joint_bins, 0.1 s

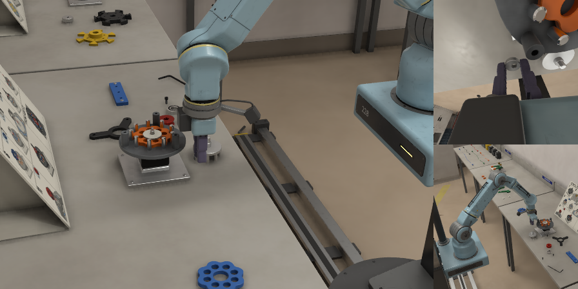R joints -15 47 -7 95 -3 44 -4, 603 105 66, 0 1 -100, -7 -100 -1, 22. Torso joints 529. Base. Camera 921 1213 743, -26 -83 -49, -96 29 2

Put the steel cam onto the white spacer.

127 124 127 127 126 134 127 61 128 128 128 128
